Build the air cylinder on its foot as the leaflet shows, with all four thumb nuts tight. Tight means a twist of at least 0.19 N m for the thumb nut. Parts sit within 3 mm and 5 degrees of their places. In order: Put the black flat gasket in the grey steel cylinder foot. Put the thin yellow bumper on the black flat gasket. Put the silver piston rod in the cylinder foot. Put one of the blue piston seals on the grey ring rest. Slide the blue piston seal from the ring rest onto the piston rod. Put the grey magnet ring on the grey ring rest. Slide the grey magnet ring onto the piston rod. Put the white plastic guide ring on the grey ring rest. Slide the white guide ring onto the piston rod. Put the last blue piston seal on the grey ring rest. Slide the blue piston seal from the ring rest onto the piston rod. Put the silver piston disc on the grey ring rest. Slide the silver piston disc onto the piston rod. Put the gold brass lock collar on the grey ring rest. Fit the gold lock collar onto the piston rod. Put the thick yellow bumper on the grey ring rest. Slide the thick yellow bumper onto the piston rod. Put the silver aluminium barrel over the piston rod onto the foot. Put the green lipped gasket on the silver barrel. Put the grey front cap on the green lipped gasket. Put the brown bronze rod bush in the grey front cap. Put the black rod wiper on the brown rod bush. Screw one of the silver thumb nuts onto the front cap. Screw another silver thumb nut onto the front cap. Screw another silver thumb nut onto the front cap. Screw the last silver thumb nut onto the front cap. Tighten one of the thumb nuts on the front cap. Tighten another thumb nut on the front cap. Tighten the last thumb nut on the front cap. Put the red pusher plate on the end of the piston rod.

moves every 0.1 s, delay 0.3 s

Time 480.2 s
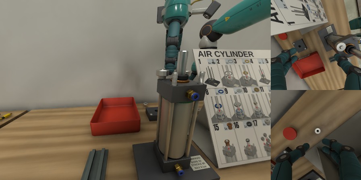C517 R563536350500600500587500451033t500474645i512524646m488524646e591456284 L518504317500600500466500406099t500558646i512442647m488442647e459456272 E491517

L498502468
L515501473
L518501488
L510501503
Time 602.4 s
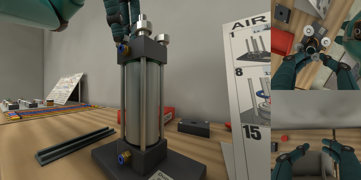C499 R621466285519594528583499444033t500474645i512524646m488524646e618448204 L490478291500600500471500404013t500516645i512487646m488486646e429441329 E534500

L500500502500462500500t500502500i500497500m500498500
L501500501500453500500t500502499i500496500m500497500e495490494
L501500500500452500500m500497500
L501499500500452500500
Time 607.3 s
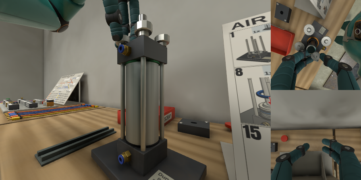C499 R621466285519594528583499444033t500474645i512524646m488524646e618448204 L490478291500600501471501404017t500519645i512484647m488486646e430441329 E534500

Li500498500
Lt500500499m500499500
Lt500499499i500497500
hold
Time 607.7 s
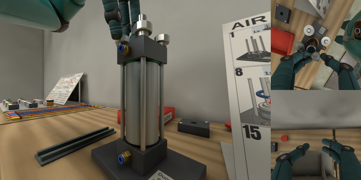C499 R621466285519594528583499444033t500474645i512524646m488524646e618448204 L490477291500600501470501405022t500520644i512482646m488482646e430441329 E534500

hold
L500499501i500497500
L500496501i500496501
L500492501
L500490500i500499500
L500488500t500501501i500501500m500499500
L501485500500497500500i500501500m500498500
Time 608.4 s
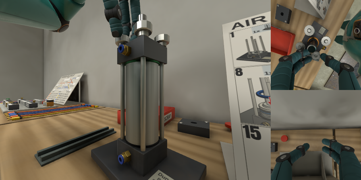C499 R621466285519594528583499444033t500474645i512524646m488524646e618448204 L490476292500600500470501405023t500520644i512478646m488482646e430441329 E534500

L503483502500494500500t500502500m500497500
L506482504500491500500t500501500
L509482506500488500500t500501500e507489496
L515484505500486500500e509485494
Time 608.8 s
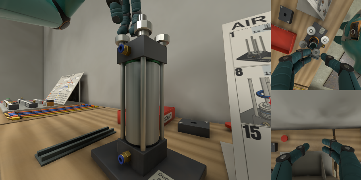C499 R621466285519594528583499444033t500474645i512524646m488524646e618448204 L491469292501600500474501403025t500521645i512479646m488480646e432439329 E534500

L521488503500484500500e513483493
L525496499500482500500e517486495
L526504496500481500500e520492498
L521514494500482500500
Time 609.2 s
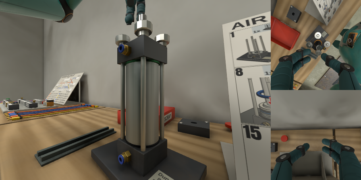C499 R621466285520594527583499444033t500474645i512524646m488524646e618448204 L497462294500600500494500400026t500522645i512479646m488479646e436433326 E534500

L514521494500485499500
L507521495500491499500
L502518498500495500500
L500510499
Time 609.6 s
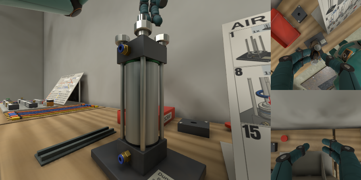C499 R621466285519594528583499444033t500474645i512524646m488524646e618448204 L506468292500600500521500402026t500522645i512479646m488479646e443431326 E534500

hold
L500500500
hold
hold
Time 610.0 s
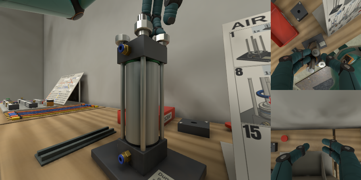C499 R621466285519594528583499444033t500474645i512524646m488524646e618448204 L507472291500600500525500403026t500522645i512479646m488479646e444432327 E534500

L500503500500500499500
L500507499
L500509499
L501509499
L501507500
L501506500
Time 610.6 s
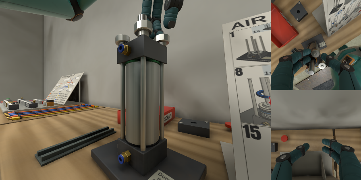C499 R621466285519594528583499444033t500474645i512524646m488524646e618448204 L507475291501600500525500403026t500522645i512479646m488479646e444433327 E534500

hold
hold
hold
L499500501t500492500i500504500m500508500
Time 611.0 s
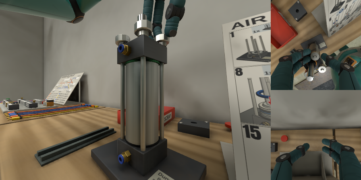C499 R621466285519594528583499444033t500474645i512524646m488524646e618448204 L507477291501600500525500403026t500522645i512479646m488479646e444434328 E534500

Lt500491500m500510500
Lt500496500i500504500m500504500
L500500500500502500500t500501500i500504500m500499500
L500500501500510500500i500504500
L500500500500519500500i500505500e501502501
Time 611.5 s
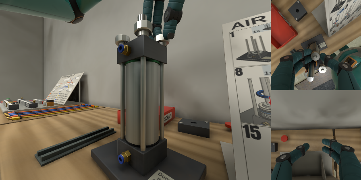C499 R621466285519594528583499444033t500474645i512524646m488524646e618448204 L507477291501600500525500403017t500518646i512482646m488484647e444435328 E534500

L500500500500523500500t500494498i500503499m500504499
L499500500500524500500t500484494i500509496m500511496
L500500500500525500500t500477490i500515493m500517494
L500500500501525500500m500516494
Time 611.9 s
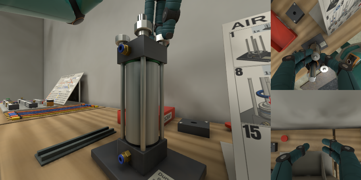C499 R621466285519594528583499444033t500474645i512524646m488524646e618448204 L507477291501600500506500400018t500519646i512485647m488483646e444436329 E534500

L500500501501524500500t500481491i500513494m500514494e503504502
L499500501500524500500t500480490i500514494m500515494
L499499501500524500500t500477489i500516493m500517493
L500499501500524500500t500476488
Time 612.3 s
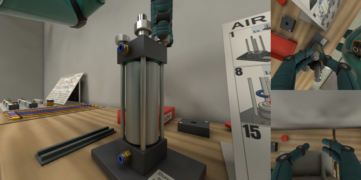C499 R621466285519594528583499444033t500474645i512524646m488524646e618448204 L507477291501600500469501405013t500516645i512487646m488485646e446438330 E534500

L500499500500524500500i500517492e504503501
L500499501500523500500
L500499501500514500500
L500499500500505500500
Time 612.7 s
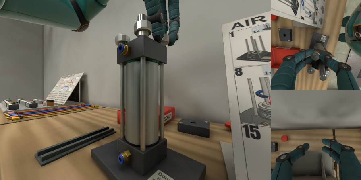C499 R621466285519594528583499444033t500474645i512524646m488524646e618448204 L506477291501600500438500422013t500516645i512487646m488485646e447441331 E534500

hold
hold
Lt500488495i500509497m500509497
L500499500500497500500t500500501i500501500m500501500
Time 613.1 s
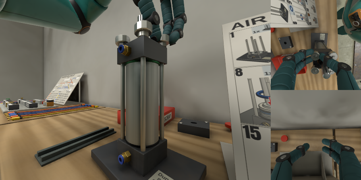C499 R621466285519594528583499444033t500474645i512524646m488524646e618448204 L506478291501600500425500434013t500516645i512486646m488485646e447442331 E534500

L500499500500480500500t500501500i500499500m500499500
L500500500500462500500t500502500i500498500m500498500
L500500500500454500500t500502499i500497499m500498499e493487494
L500500500500452500500
L500499500500451500500m500499500
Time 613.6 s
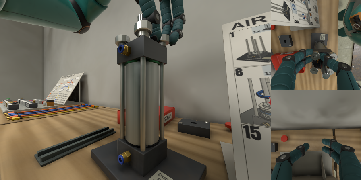C499 R621466285519594528583499444033t500474645i512524646m488524646e618448204 L506477291501600500441500420017t500518646i512485646m488484646e447440331 E534500

L500500500500454500500e494489494
L500500500500472500500i500499500m500499500
L500500500500490500500t500501500i500498501m500499500
hold
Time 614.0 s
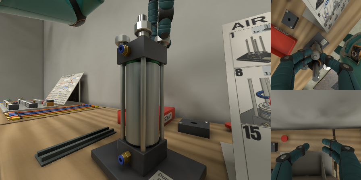C499 R621466285519594528583499444033t500474645i512524646m488524646e618448204 L507477291500600500508500400021t500520645i512483645m488482646e444435328 E534500

hold
Lt500497501i500503501m500503501
Lt500496500i500504500
Lt500496500i500505500m500504500
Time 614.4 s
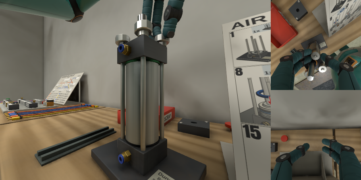C499 R621466285519594528583499444033t500474645i512524646m488524646e618448204 L507477291500600500525500403023t500521645i512481646m488481646e443434328 E534500

L501501500500502500500t500499500i500506500m500505500
L501501500500511500500t500491497i500507498m500507498
L500500500500520500500t500482492i500513494m500513494
L500500500500523500500t500475487i500518491m500518491
L500500500500524500500t500479490i500514494m500515494e502504502
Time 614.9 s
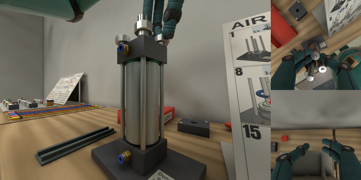C499 R621466285519594528583499444033t500474645i512524646m488524646e618448204 L507477291500600501522500402017t500518646i512485647m488485647e444434328 E534500

L500499500500524500500t500477488i500516493m500516493
L501499500500524500500
L501499500500518500500i500517492
L501499500500512500500
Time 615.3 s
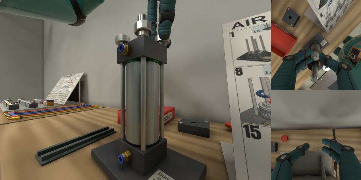C499 R621466285519594528583499444033t500474645i512524646m488524646e618448204 L507478291500600500488500401013t500516645i512486646m488487646e445437329 E534500

L501499500500510500500
L501499500500509500500
L502499500500509500500
L502499500500509500500
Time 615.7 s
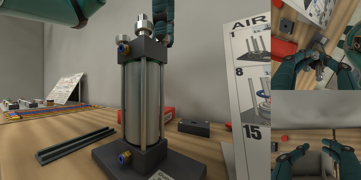C499 R621466285519594528583499444033t500474645i512524646m488524646e618448204 L506478291500600500465500406013t500516645i512485646m488487646e446438330 E534500

L502499501499509500500e500500500
L502499501499509499500
L502499500500509499500
L502500500500509500500
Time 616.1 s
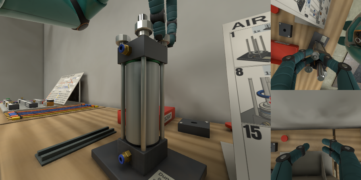C499 R621466285520594528583499444033t500474645i512524646m488524646e618448204 L506478291500600500454500411013t500516645i512485646m488487646e447439330 E534500

L502500500500509500500i500519492
L503499500500510500500
L503500500500516500500i500520491m500512494
L503500499500520499500
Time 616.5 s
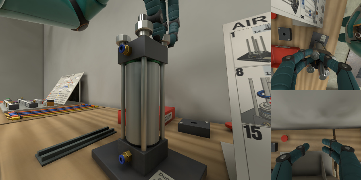C499 R621466285520594528583499444033t500474645i512524646m488524646e618448204 L506478291500600500443500418013t500516645i512484646m488488645e447440331 E534500

L503499498500514499500i500521491m500509496
hold
L503499498t500479490i500522491
hold
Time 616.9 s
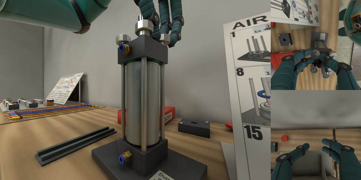C500 R621466285520594528583499444033t500474645i512524646m488524646e618448204 L506478291500600500426500433008t500514644i512485646m488492643e448442331 E534500

L501500499500500500500
hold
Li500524489m500506498
hold
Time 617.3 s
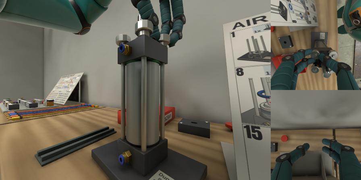C500 R621466285520594528583499444033t500474645i512524646m488524646e618448204 L506478291500600500425501434010t500514644i512483647m488492644e448442331 E534500

L500500500
hold
hold
hold
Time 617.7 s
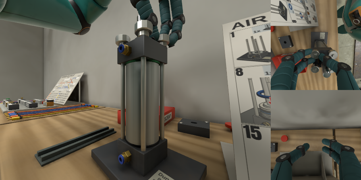C500 R621466285519594528583499444033t500474645i512524646m488524646e618448204 L506478291500600500425501434010t500514644i512483647m488492644e447442332 E534500

hold
L502500499t500488495i500515495m500504499
L504500498500497500500t500499500i500502500m500501500
L504500498499480500500t500501500i500499500m500499500
L504501498499462500500t500502500i500497500m500497500
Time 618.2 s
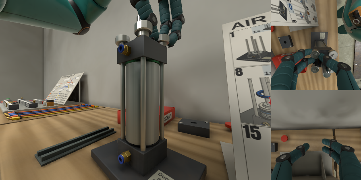C499 R621466285519594528583499444033t500474645i512524646m488524646e618448204 L506478292500600500425501434011t500515644i512483647m488492644e447442332 E534500

L503501498500453500500t500501499i500496499m500497499e494488495
L502500498500450499500t500500499i500497500m500498500
L501500499500450499500i500499500
L501500500500454500500e494488494
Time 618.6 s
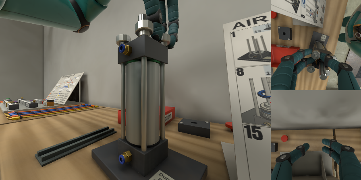C499 R621466285519594528583499444033t500474645i512524646m488524646e618448204 L506478291500600500463500407018t500519645i512480647m488488645e446439330 E534500

L501500500500471500500t500499499m500503499
Lt500498499
Lm500504498
Lm500505498
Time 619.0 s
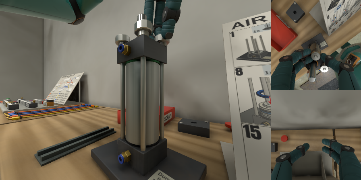C499 R621466285519594528583499444033t500474645i512524646m488524646e618448204 L507477291500600500524500403021t500520645i512479647m488484646e444435328 E534500

Lt500502501i500505500m500499501
L500500499499500500500t500503501m500498501
Li500506500
Li500506500
L501500500500501500500t500496499i500504498m500503499
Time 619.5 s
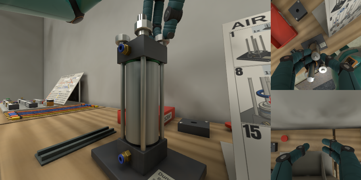C499 R621466285519594528583499444033t500474645i512524646m488524646e618448204 L507477291501600500525500403021t500521645i512482647m488483646e444435328 E534500

L501500500500510500500t500486495i500510495m500511496
L500500499500520500500t500478490i500516492m500517493
L500499499500524500500t500479490i500518492m500518493
L500499500500524500500t500479490m500518493
L500499500500524500500e503504502
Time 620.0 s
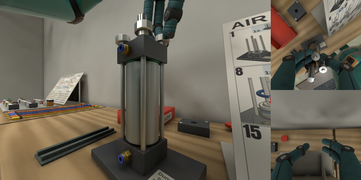C499 R621466285519594528583499444033t500474645i512524646m488524646e618448204 L507478291501600499515499401016t500518644i512486646m488485646e444436329 E534500

L499499500500525500500
L500499500500525500500
L500499500500524500500
L500499500500524500500m500513494e502504502
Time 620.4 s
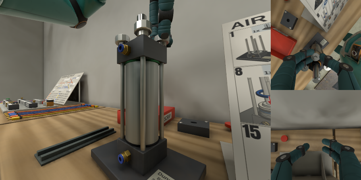C499 R621466285519594528583499444033t500474645i512524646m488524646e618448204 L507478291500600500479500402013t500517644i512488645m488487645e446438330 E534500

L501499500500525500500
L501499500500525500500i500519492m500512495
L502499499500523499500
L503499498500515500500t500479490i500523490m500509496
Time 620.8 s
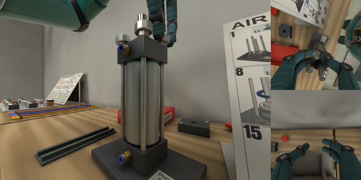C499 R621466285519594528583499444033t500474645i512524646m488524646e618448204 L506478291500600500446500416013t500517644i512485646m488489645e447441331 E534500

hold
hold
L501500499500500500500
Lm500506497
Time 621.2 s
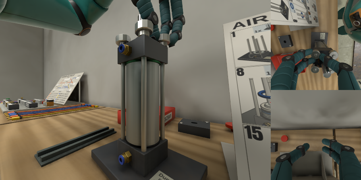C500 R621466285520594527583499444033t500474645i512524646m488524646e618448204 L506478291500600500425500434011t500516643i512484646m488493644e448443332 E534500

hold
hold
L500500500
hold
